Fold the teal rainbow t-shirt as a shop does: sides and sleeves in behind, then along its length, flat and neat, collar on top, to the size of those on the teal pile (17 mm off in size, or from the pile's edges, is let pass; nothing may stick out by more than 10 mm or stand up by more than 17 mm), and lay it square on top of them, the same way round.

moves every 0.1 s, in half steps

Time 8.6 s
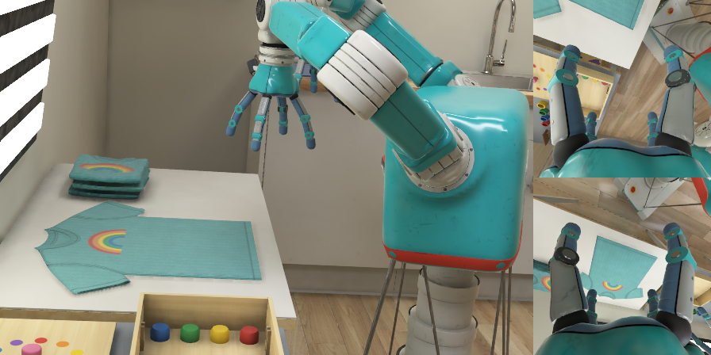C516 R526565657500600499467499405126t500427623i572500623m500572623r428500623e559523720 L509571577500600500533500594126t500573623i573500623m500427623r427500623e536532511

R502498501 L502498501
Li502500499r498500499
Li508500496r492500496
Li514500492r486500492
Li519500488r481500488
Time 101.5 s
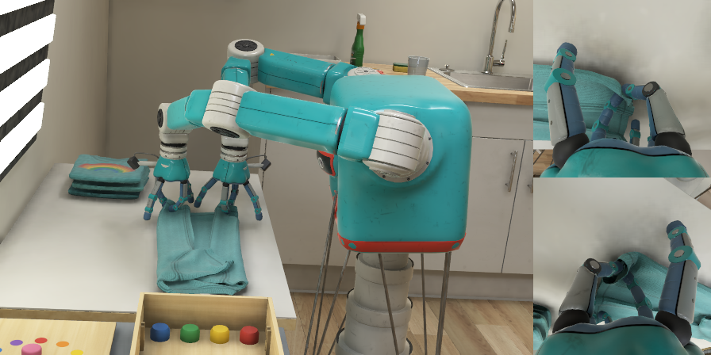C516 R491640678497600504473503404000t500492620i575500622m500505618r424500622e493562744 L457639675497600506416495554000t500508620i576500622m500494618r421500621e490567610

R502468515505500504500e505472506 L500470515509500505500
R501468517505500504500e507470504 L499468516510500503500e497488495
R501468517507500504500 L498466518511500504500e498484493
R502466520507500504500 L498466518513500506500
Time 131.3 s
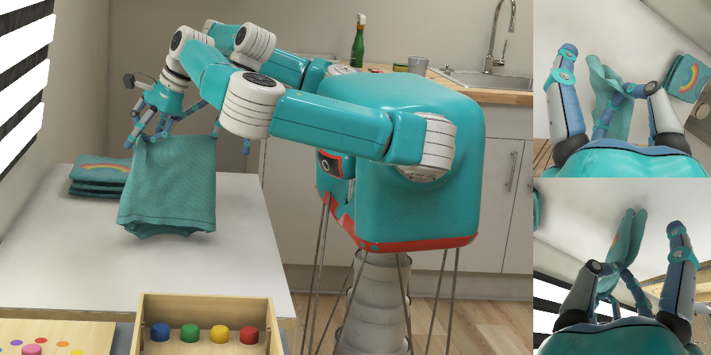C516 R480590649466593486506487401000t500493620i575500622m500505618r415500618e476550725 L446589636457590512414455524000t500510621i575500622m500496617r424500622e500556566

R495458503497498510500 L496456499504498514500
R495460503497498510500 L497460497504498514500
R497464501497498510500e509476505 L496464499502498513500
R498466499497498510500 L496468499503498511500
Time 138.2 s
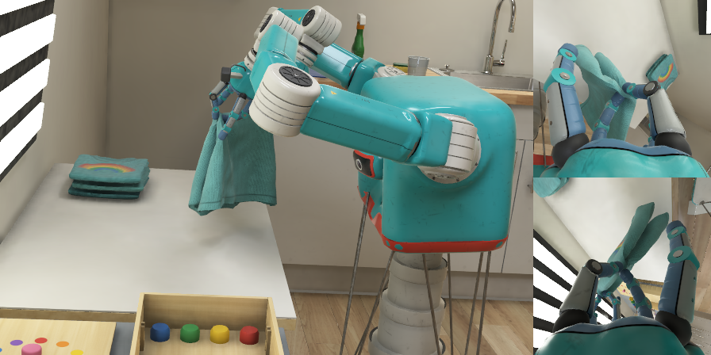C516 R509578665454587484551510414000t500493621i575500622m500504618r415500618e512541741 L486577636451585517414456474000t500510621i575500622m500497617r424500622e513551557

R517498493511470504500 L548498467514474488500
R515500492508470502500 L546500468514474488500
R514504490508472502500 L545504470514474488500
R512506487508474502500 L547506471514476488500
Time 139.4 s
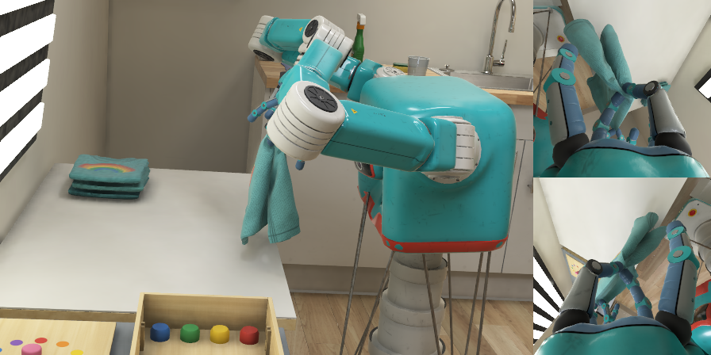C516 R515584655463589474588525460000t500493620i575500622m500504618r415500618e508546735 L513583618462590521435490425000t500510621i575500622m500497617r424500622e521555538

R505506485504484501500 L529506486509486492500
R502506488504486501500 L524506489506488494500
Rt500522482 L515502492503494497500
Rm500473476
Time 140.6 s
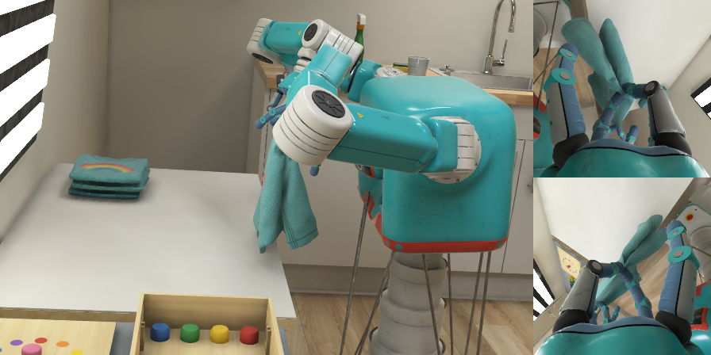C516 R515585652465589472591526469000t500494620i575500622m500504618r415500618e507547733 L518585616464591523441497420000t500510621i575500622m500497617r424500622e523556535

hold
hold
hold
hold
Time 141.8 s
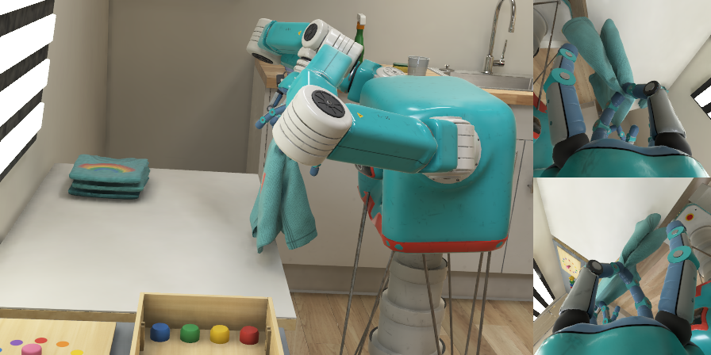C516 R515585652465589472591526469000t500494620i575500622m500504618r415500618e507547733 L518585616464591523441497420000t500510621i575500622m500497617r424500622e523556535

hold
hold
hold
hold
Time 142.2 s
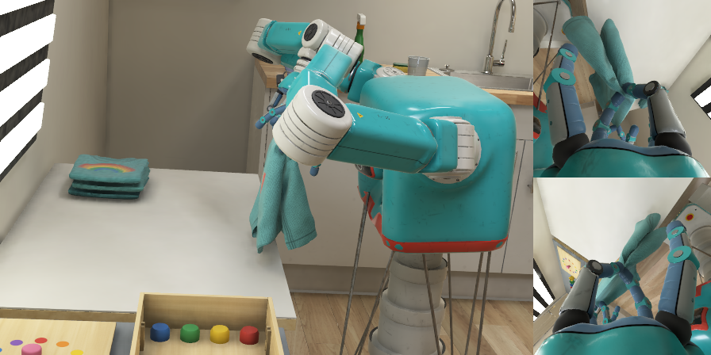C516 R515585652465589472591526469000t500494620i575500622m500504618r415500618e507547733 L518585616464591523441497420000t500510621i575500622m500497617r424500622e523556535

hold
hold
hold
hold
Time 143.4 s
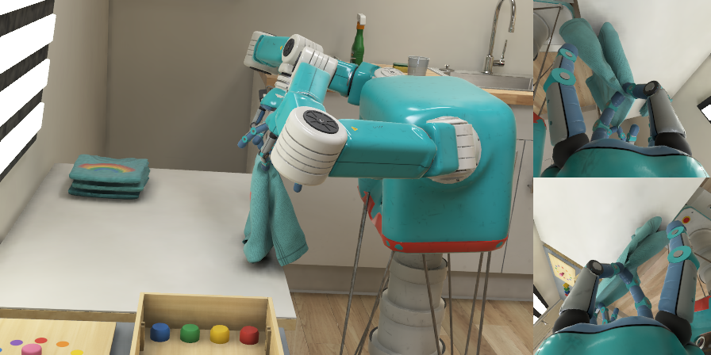C516 R507596652470592475593522470000t500494620i575500622m500503617r415500618e505555734 L510595615470593521440499420000t500510621i575500622m500497617r424500622e522564534

R470528497507500492500 L470530497496500492500
R466528496505500491500m500473476 L465530497495500494500
R463528497505500491500t500523481 L463532497494500492500
R463530499507500490500 L461530496494500492500
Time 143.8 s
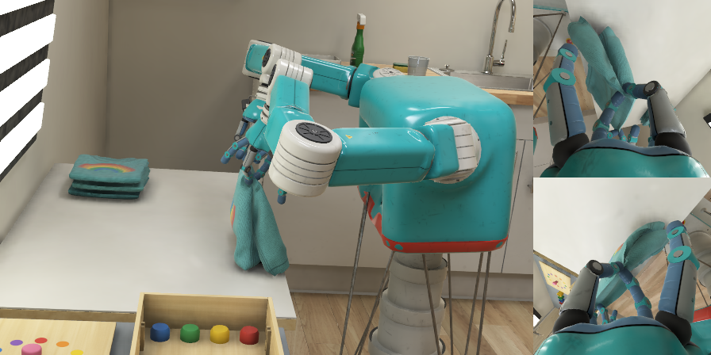C516 R499603651477595479594517471000t500493621i575500622m500503618r415500618e505560733 L502602614476596517440499420000t500510621i575500622m500497617r424500622e521569535

R463532497507500490500 L461532496494498492500
R461532496507500492500m500473475 L461534496495498490500
R459532498505500491500 L459534498494500492500
R459534498505500491500 L459534498496500492500
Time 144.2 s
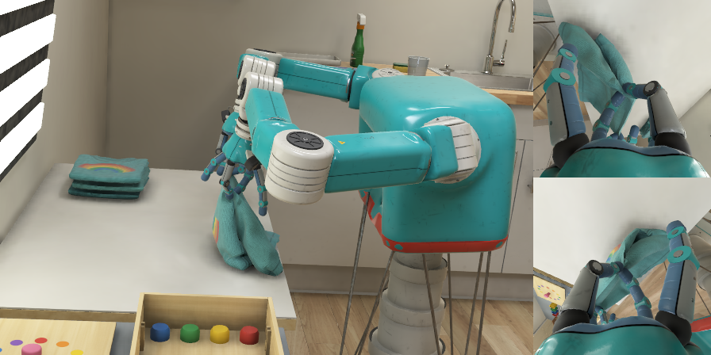C516 R492610651483597484595512472000t500493621i575500622m500503618r415500618e504565731 L494609614482597513440500420000t500510621i575500622m500497617r424500622e519573538

R458538495507500492500 L457536497496500492500
R458536495506500494500 L459538496496500492500
R459536496506500495500 L459538496495500494500
R459538498506500495500e498514479 L459538498495500494500
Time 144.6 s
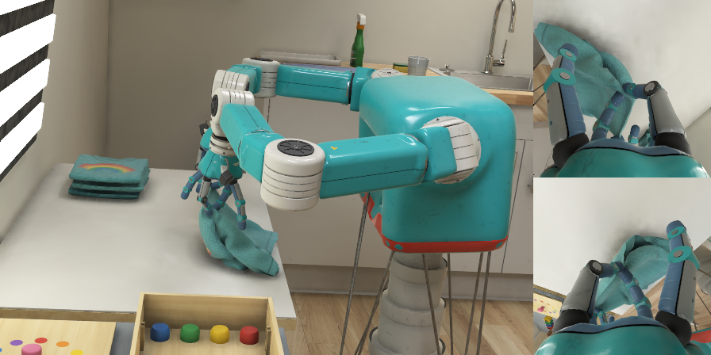C516 R481620650490599489596506472000t500493621i575500622m500503618r415500618e503570726 L483619613489599510440501420000t500510621i575500622m500497617r424500622e518578542

R459536498504500493500 L461536498495500494500
R459536498504500493500 L461536496495500494500
R461534496506500495500 L461534496495500494500
R463532497506500495500 L461532496495500494500
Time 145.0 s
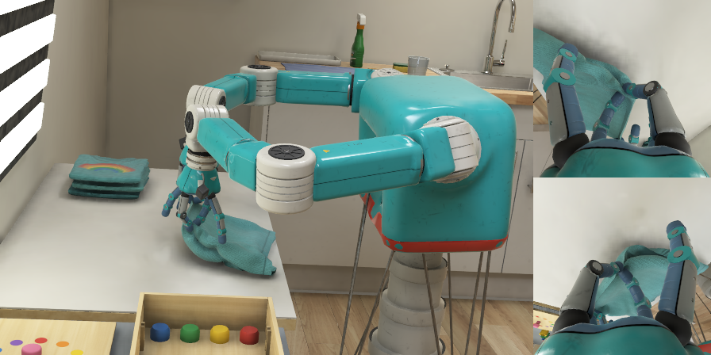C516 R473627649495600492596503473000t500493621i575500622m500503618r415500618e502573720 L475627612493600507440501420000t500510621i575500622m500496617r424500622e515581547

R463532497505500497500 L463530497495500494500
R463530497505500497500 L465528497495500496500
R465526497 L467526498497500497500
R470524497503500499500 L470524497496500499500
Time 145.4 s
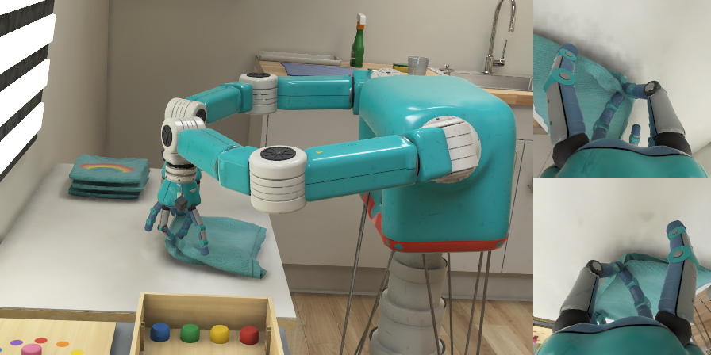C516 R465635649498600496596501473000t500493621i575500622m500503618r415500618e503577712 L467634612498600503440501420000t500510621i575500622m500496617r424500622e513583553

R471522497504500499500 L471522497496500499500
R473518498504500499500 L473520498496498499500
R475516499503500499500 L475516499
R480514498503500499500 L480514498498500499500
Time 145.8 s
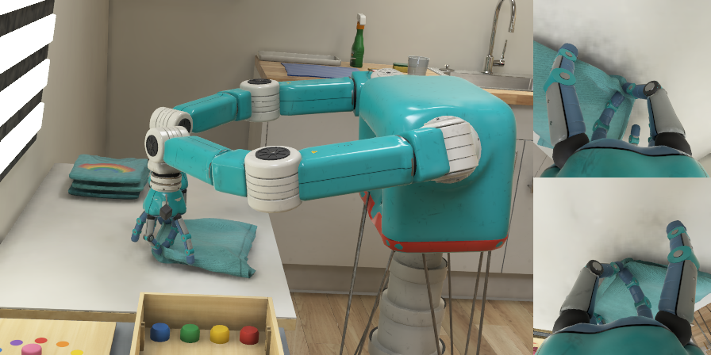C516 R457641648500600499596500473000t500493621i575500622m500503618r415500618e504579704 L460640611499600501440500420000t500510621i575500622m500496617r424500622e511585559

R490506499 L490508499
hold
hold
R500498500
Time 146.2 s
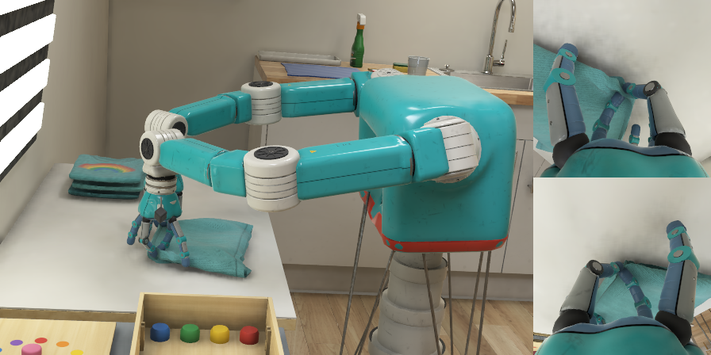C516 R456642648500600500596500473000t500493621i575500622m500503618r415500618e505580701 L458641611500600500440500420000t500510621i575500622m500497617r424500622e511585561

L501498498
hold
hold
hold
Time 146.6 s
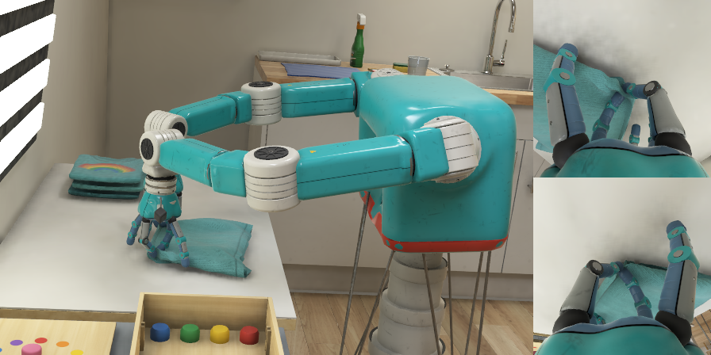C516 R456642648500600500596500473000t500493621i575500622m500503618r415500618e505580701 L458641611500600500440500420000t500510621i575500622m500497617r424500622e511585561

hold
L503496499
hold
hold
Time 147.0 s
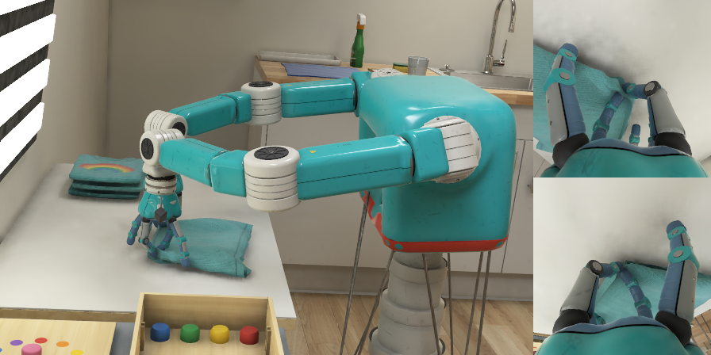C516 R456642648500600500596500473000t500493621i575500622m500503618r415500618e505580701 L458641611500600500440500420000t500510621i575500622m500497617r424500622e511585560

L502498501
hold
Rt500521483i502500499m500476479r499500499 Lt500478484i502500499m500524480r498500499
Rt500508493i510500495m500491493r496500497 Lt500490493i509500496m500509493r491500496
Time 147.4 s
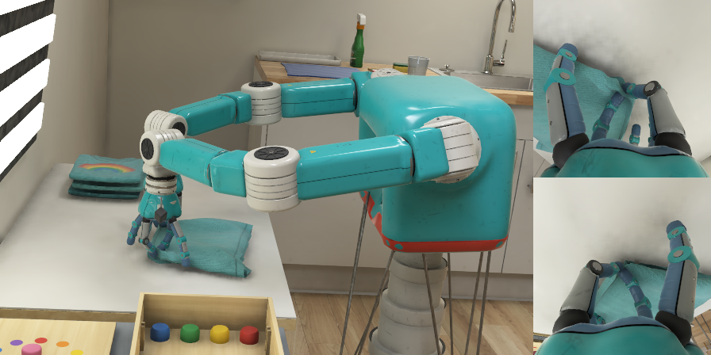C516 R456642648500600500596500473000t500493621i576500622m500503618r415500618e505580701 L458641611500600500440500420000t500510621i575500622m500497617r424500621e511585561

Rt500492500i515500491m500511503r493500495 Lt500506500i516500491m500490503r485500491
Rt500486502i514500491m500518505r492500494 Lt500511502i515500491m500482506r486500491
Rt500485503i511500492m500521507 Lt500512502i511500492m500481506r489500492
Rt500491502i507500494m500513504 Lt500508502i508500494m500484504r492500494
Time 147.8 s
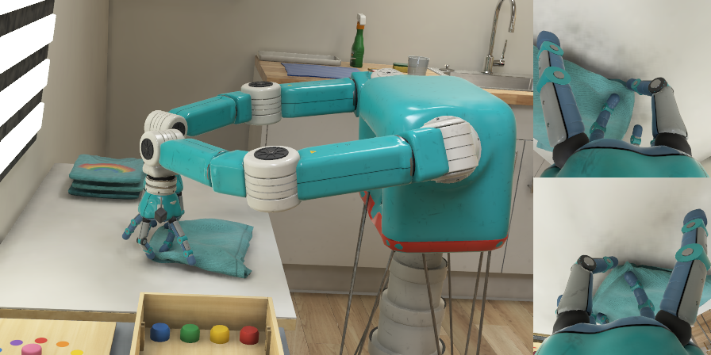C516 R456642648500600500596500473023t500481623i591500613m500517622r410500614e505580701 L458641611500600500440500420022t500519622i591500613m500483622r409500612e511585561

Rt500498501i505500496m500505502r497500497 Lt500502501m500489503r495500496
Rm500501500
R502488501r496500497 L503490499500502500500m500494501
R504472501 L503476497500504500500m500496501
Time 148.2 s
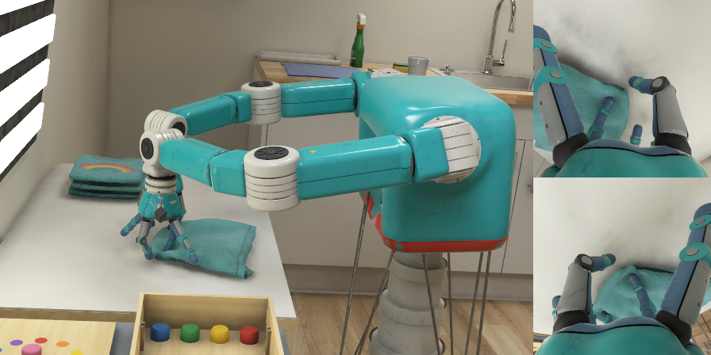C516 R456642648500600500596500473029t500479624i596500608m500521623r410500614e505579701 L458641611500600500440500420033t500521623i596500608m500474624r404500609e511585560

R505458504t500499500m500501500r497500497 L503462497500506500500t500501500m500497500
R505452504r497500497 L506454495500506500500m500502499
R506452506t500498500m500502500r497500497 L508454496500508500500t500502500m500504499
R510458507m500501500r495500496 L510460495500510500500m500504499
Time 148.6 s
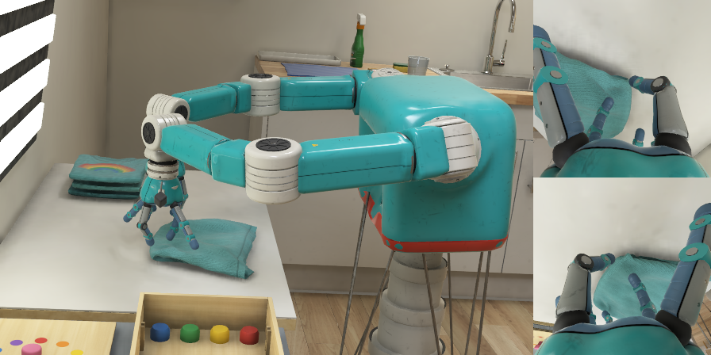C516 R456634649500600500596500473031t500478624i596500608m500522623r409500613e504575704 L459633610500600500437500423035t500522623i596500608m500473624r404500609e511580558

R513464511499500502500e494478527 L514464494499512502500
R515466511497500503500r495500495e493478536 L519468493501512503500
R523468513r498500498 L525468493503514503500m500501500
R531470516497500501500r498500498 L530468491503516503500
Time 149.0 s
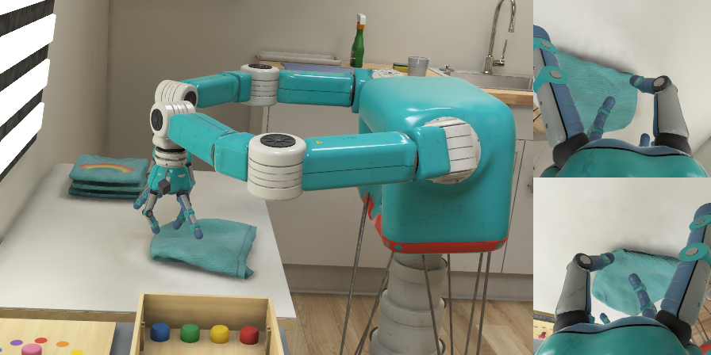C516 R459626651499600499596501473033t500477624i596500608m500523623r405500610e503571711 L462626609498600501430500429034t500523623i596500608m500476623r404500609e512578553

R537470516497500503500r498500498 L537470489501516504500
R545472516497500503500 L543474488501516504500
R551476518495500503500r497500497 L548474488503516503500
R557478518 L552476487503516503500
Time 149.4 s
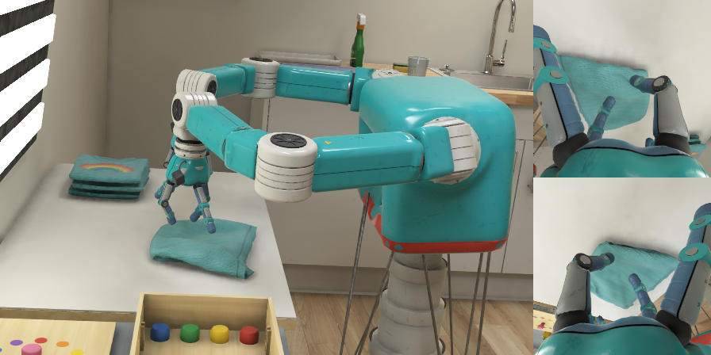C516 R469620655496600495596503473033t500477624i596500608m500523623r406500610e502568723 L472620606495600503421498439033t500523623i596500608m500477623r404500609e516575545

R563480520497500501500 L557480486501516503500
R565482520497500503500 L559482485501514503500
R565484518 L561484486503514503500
R567488519497500501500 L561486486503514503500
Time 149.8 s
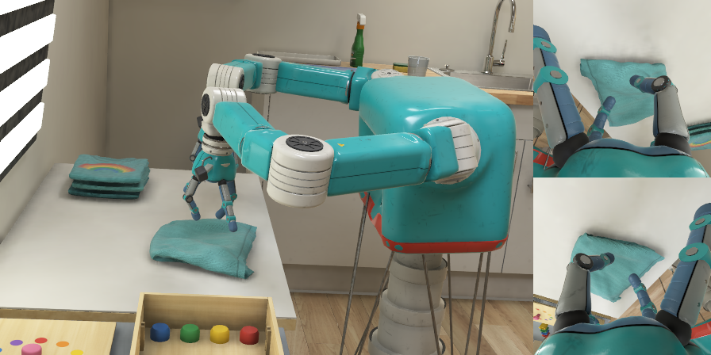C516 R481616659494600493596504473033t500477624i596500608m500523623r406500610e504567733 L483617603493600505415496447033t500523623i596500608m500477623r404500609e521574535

R565492518497500501500e508490534 L559490487501512503500
R562494517497500501500 L555492490501510503500
R558494516 L552494489502510501500
R550496514498500499500 L547496490502508501500
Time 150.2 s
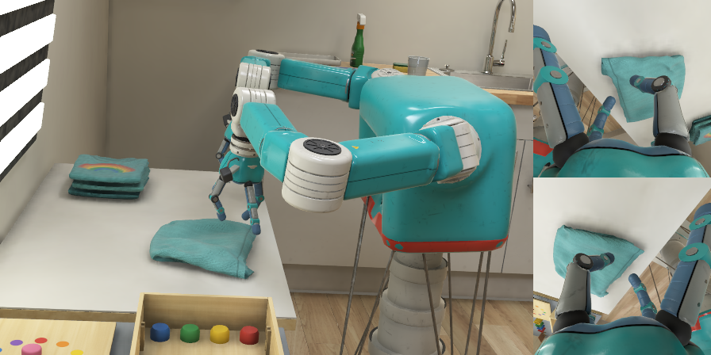C516 R495615663492599492596505473033t500477624i596500608m500523623r406500610e505565739 L495615600491599507411495455033t500523623i596500608m500477623r404500609e527573528

R537496509 L533496494500506500500
L516498497
R504498501500500500500 L504498499500502500500
hold
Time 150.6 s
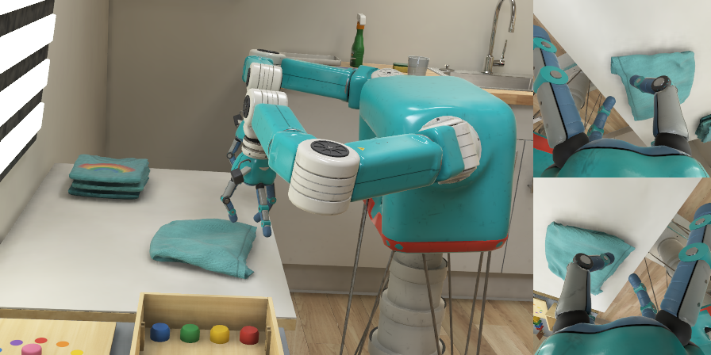C516 R501615664492599491596505473033t500477624i596500608m500523623r406500610e506565741 L501615599491599508409495459033t500523623i596500608m500477623r404500609e528573526

hold
hold
R503504497500508500500 L502504501500496500500
R504510493501516498500 L502510501498492499500t500499500m500501500
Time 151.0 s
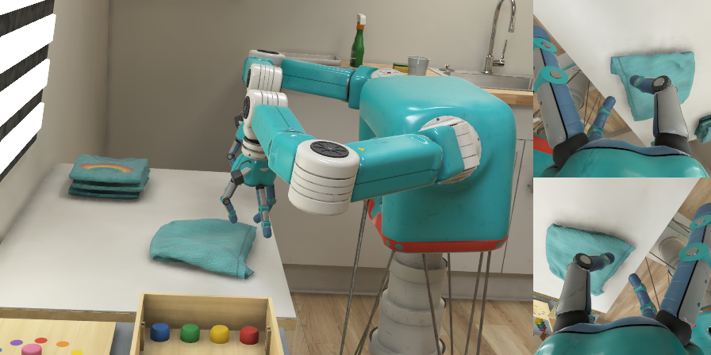C516 R501616664492599491595505468033t500477624i596500608m500523623r406500610e506566741 L501616599491599508410495457033t500523623i596500608m500477623r404500609e528573526

R504514493501522498500 L502514501499490497500
R502514492501526498500 L502514501499490497500
R505518491501528496500 L504518501499488497500
R505520489501530496500t500501500m500499500 L504520501499488497500t500499500m500501500
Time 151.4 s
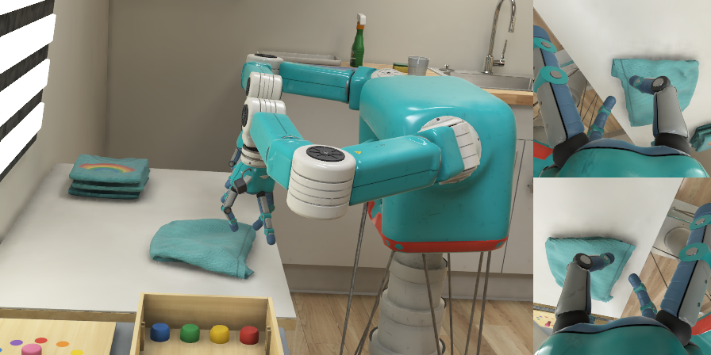C516 R502620662493600493587503450033t500477624i596500608m500523623r406500610e505568738 L501620599492600506414496450031t500522623i596500608m500477623r404500609e528575527

R505522489501534496500 L501522503499486496500
R505524489501536496500 L501524503497486495500t500498499m500502499e494506506
R504524489503536497500 L504524501497486497500t500499500m500501500
R505524489503536497500t500501500 L504522501497484497500
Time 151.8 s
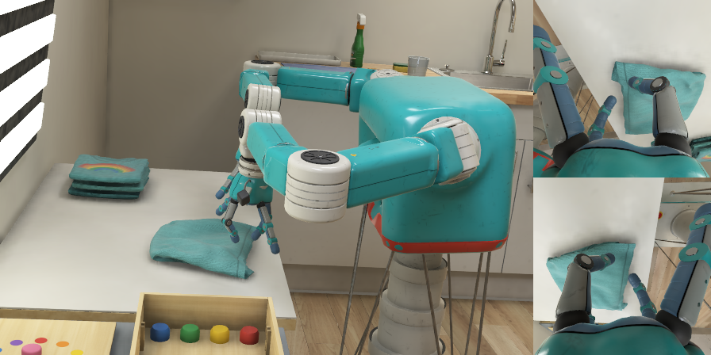C516 R502626659495600497570501429031t500478624i596500608m500522623r406500610e504571734 L501626599495600503420498441029t500521623i596500608m500479623r404500609e527577529

R505522489501536496500 L502524501499484497500
R505524489501536496500 L502524501499484497500t500499500m500501500
R505524489501534496500 L504522501497486495500
R505520491501532498500m500499500 L504520501497488495500
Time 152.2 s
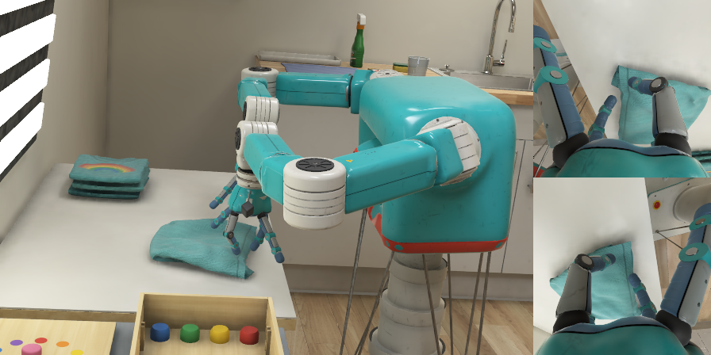C516 R503631657498600499551500414030t500478623i596500608m500522623r406500610e503575730 L501631600498600502426499433027t500520623i596500608m500479623r404500609e526581530

R502518492501530498500 L502518501499488497500
R505516491501526498500 L502518501499488497500
R505514491501522498500 L502514501499490497500
R502512494501518498500 L502512501498494499500
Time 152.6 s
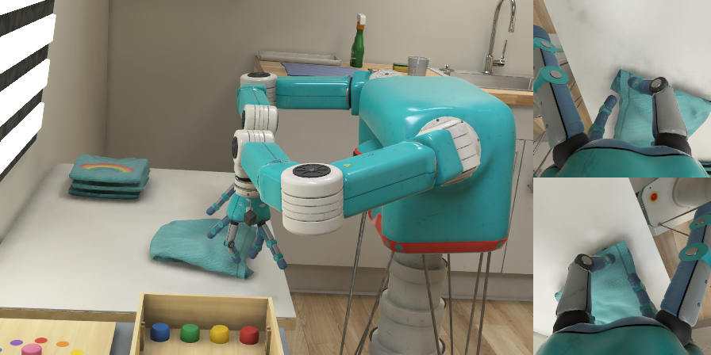C516 R504635656499600500533500405029t500478623i596500608m500521623r406500610e503578728 L502635600500600500432500427027t500520623i596500608m500480623r404500609e526583531

R503516497501512498500 L502514501500496500500
R503522499500506500500 L502520501
R503524499500504500500 L502522501500500500500
R501524498 L502522501
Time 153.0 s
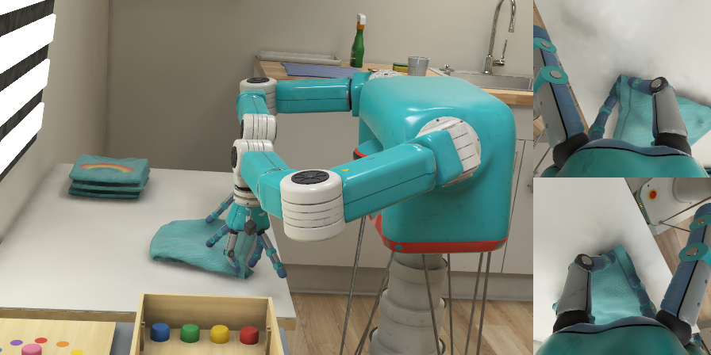C516 R504641655500600500526500403029t500478623i596500608m500521623r406500610e503582727 L502641600500600500433500425027t500520623i596500608m500480623r404500609e526586531

R501524498500502500500 L502522501
R503522499500502500500e501508496 L502520501
R502512501 L502510501
hold
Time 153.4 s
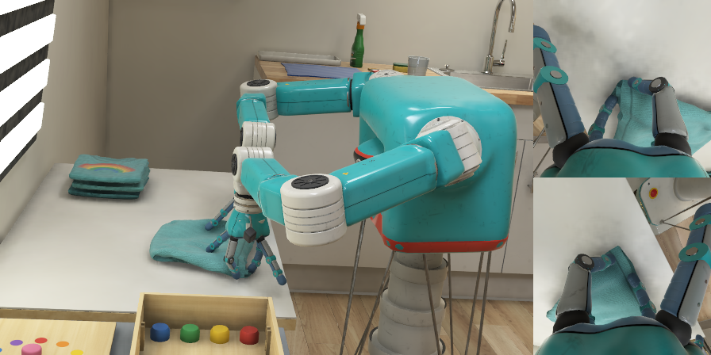C516 R504644655500600500525500403029t500479623i596500608m500520623r406500610e504583726 L502644600500600500433500425025t500520623i596500608m500481622r404500608e526588531

Rm500501501
Lm500498502
Rt500504500m500497501r498500498 Lt500497500m500501502
Rt500510496i498500502m500487495r499500499 Lt500492497i499500501m500509497r502500502
Rt500520489i495500504m500474484r501500501 Lt500483491i496500503m500521489r505500504
Rt500522486i495500504m500471479r504500503 Lt500481489i494500505m500524485
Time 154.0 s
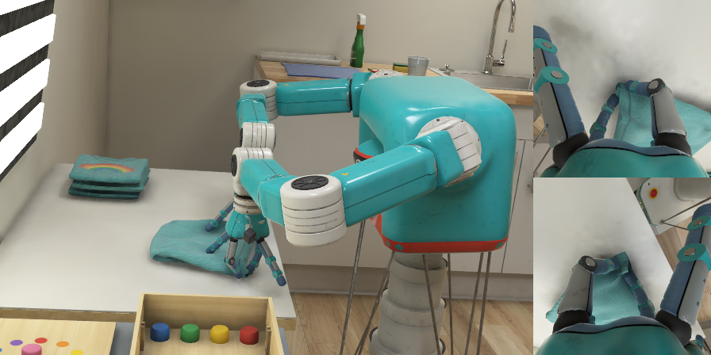C516 R504645655500600500525500403005t500490619i594500610m500508618r407500611e504584727 L502644600500600500433500425007t500511620i595500610m500491618r405500610e526588531

Rt500511494i495500504m500484490r505500504 Lt500490495m500513493r505500504
Rt500505498i495500504m500491496r506500504 Lt500495498i495500504m500506497r505500504
Rt500512493i495500504m500483489r505500504 Lt500490495i495500504m500513493r505500504
Ri494500504r505500504 Li494500504r505500504
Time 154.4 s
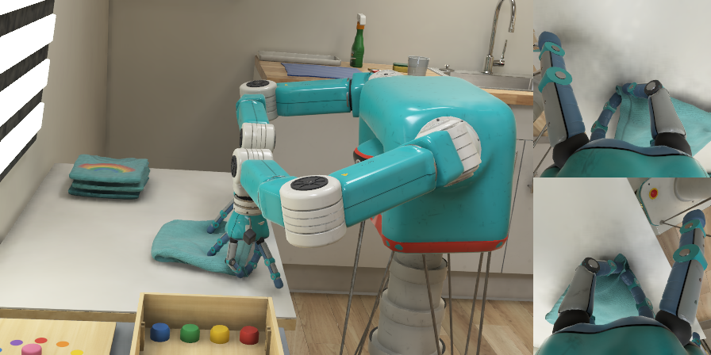C516 R504645655500600500525500403000t500492619i588500615m500505617r412500615e504584727 L502644600500600500433500425003t500509620i589500615m500493618r409500613e526588531

Rt500517488i494500504m500478483r505500504 Lt500482488i495500504m500522483r505500504
Rt500517490i494500504m500479485r503500502 Lm500523483r506500504
Rt500520486i494500503m500475480 Lt500479484i496500502m500527477
Rt500522484i496500502m500473477 Lt500478483i499500501m500528476
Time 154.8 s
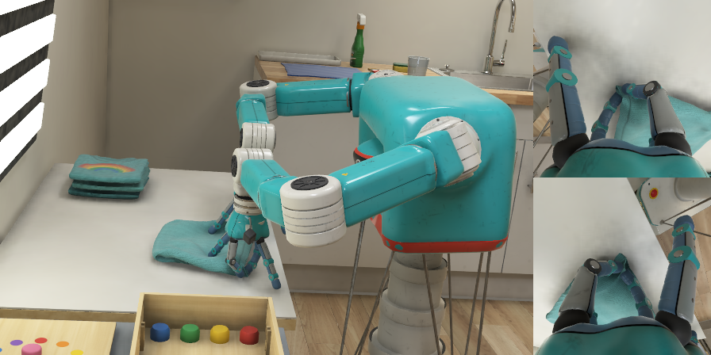C516 R504645655500600500525500403000t500492620i581500619m500505618r415500617e504583727 L502644600500600500433500425001t500508620i583500618m500493618r412500615e526588531

Rt500522483m500472475 Li499500501r506500504
Ri497500501 Li498500501m500528475
Rt500522482m500471474 Lt500478482i501500499
Ri497500501
Li499500500r506500504
Li497500502
Li496500502r505500503
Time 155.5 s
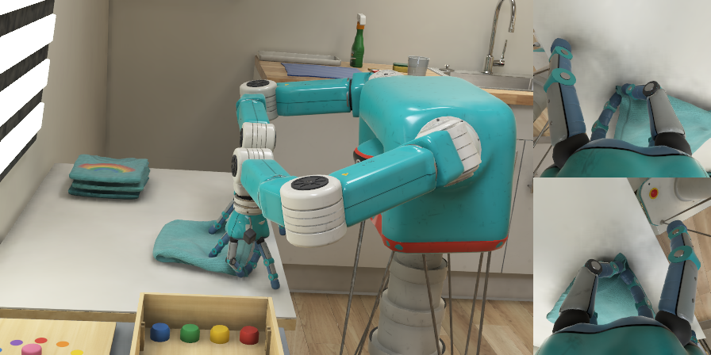C516 R504645655500600500525500403000t500493620i576500621m500505619r415500618e504583727 L502644600499600501433500425001t500508620i581500619m500493618r413500616e526588531

R504500499 L503500499r504500503
R511498499 L509500499
R516498501 L517498499i498500501
R521498500 L523496499i497500501r503500502
